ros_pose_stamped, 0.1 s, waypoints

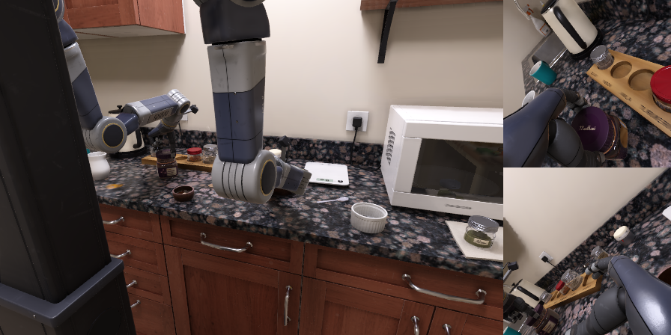R 495 -70 117, 9 99 -9, 100 -9 0, 91, tips 15 -6 124, 24 100 125, 6 100 125, -10 40 66, -21 39 59. L 531 284 94, 1 1 -100, -26 -97 -1, 68, tips 15 -8 124, 24 -90 125, 6 -91 125, -10 -42 56, -22 -42 51. Base. Camera -318 -388 409, 88 32 -35, 34 -94 -1
right_pose: {position: {x: 0.4946, y: -0.0701, z: 0.1174}, orientation: {x: -0.543, y: -0.500, z: -0.499, w: 0.455}}
right_gripper: {position: 0.0913}
right_thumb: {thumb_x: 0.0153, thumb_y: -0.0064, thumb_z: 0.1243}
right_index: {index_x: 0.0235, index_y: 0.0999, index_z: 0.1252}
right_middle: {middle_x: 0.0060, middle_y: 0.0999, middle_z: 0.1250}
right_ring: {ring_x: -0.0096, ring_y: 0.0400, ring_z: 0.0657}
right_little: {little_x: -0.0211, little_y: 0.0391, little_z: 0.0595}
left_pose: {position: {x: 0.5307, y: 0.2842, z: 0.0940}, orientation: {x: -0.991, y: 0.132, z: -0.002, w: 0.006}}
left_gripper: {position: 0.0677}
left_thumb: {thumb_x: 0.0147, thumb_y: -0.0077, thumb_z: 0.1242}
left_index: {index_x: 0.0240, index_y: -0.0902, index_z: 0.1254}
left_middle: {middle_x: 0.0061, middle_y: -0.0906, middle_z: 0.1251}
left_ring: {ring_x: -0.0100, ring_y: -0.0421, ring_z: 0.0562}
left_little: {little_x: -0.0218, little_y: -0.0416, little_z: 0.0511}
base: {forward: 0.0000, left: 0.0000, turn_left: 0.000}

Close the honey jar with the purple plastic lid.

right_pose: {position: {x: 0.4949, y: -0.0700, z: 0.1171}, orientation: {x: -0.543, y: -0.499, z: -0.499, w: 0.455}}
right_gripper: {position: 0.0918}
right_thumb: {thumb_x: 0.0158, thumb_y: -0.0072, thumb_z: 0.1246}
right_index: {index_x: 0.0236, index_y: 0.0995, index_z: 0.1251}
right_middle: {middle_x: 0.0061, middle_y: 0.0997, middle_z: 0.1250}
right_ring: {ring_x: -0.0097, ring_y: 0.0402, ring_z: 0.0652}
right_little: {little_x: -0.0208, little_y: 0.0390, little_z: 0.0601}
left_pose: {position: {x: 0.5306, y: 0.2847, z: 0.0954}, orientation: {x: -0.991, y: 0.132, z: -0.001, w: 0.000}}
left_gripper: {position: 0.0532}
left_thumb: {thumb_x: 0.0187, thumb_y: -0.0457, thumb_z: 0.1172}
left_index: {index_x: 0.0222, index_y: -0.0692, index_z: 0.1244}
left_middle: {middle_x: 0.0062, middle_y: -0.0726, middle_z: 0.1221}
left_ring: {ring_x: -0.0100, ring_y: -0.0431, ring_z: 0.0551}
left_little: {little_x: -0.0211, little_y: -0.0407, little_z: 0.0517}
base: {forward: 0.0000, left: 0.0008, turn_left: 0.000}
